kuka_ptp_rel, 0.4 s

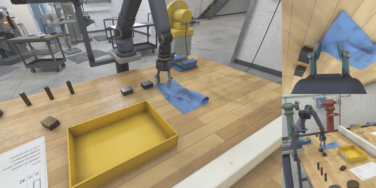R joints -17 31 -6 124 8 25 63, 442 73 24, 0 0 -100, 85 53 0, 50. Camera 959 -302 386, -75 35 -56, 45 89 -5

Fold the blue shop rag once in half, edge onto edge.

PTP_REL {A1 0.76, A2 -4.04, A3 0.47, A4 -2.99, A5 -2.63, A6 6.90, A7 -4.20}
